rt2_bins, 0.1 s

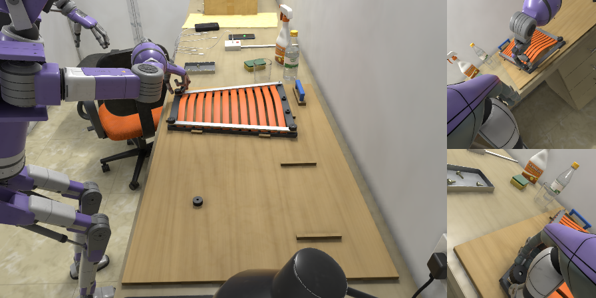R 562 121 825, 0 1 -100, 100 -1 0, 29, tips 14 25 124, 24 69 125, 6 69 125, -10 40 66. L 297 362 984, 0 1 -100, -83 56 0, 96, tips 15 12 123, 21 -106 124, 4 -106 125, -13 -107 122. Base. Camera 192 -1105 1479, 33 72 -61, 90 -44 -3

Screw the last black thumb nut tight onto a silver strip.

0 128 128 129 128 128 128 162 129 126 128 128 129 128 128 130 128 128 128 128 128 128 128 128 128 128 0 128 128 128 128 128 128 128 128 128 128 128 128 128 128 128
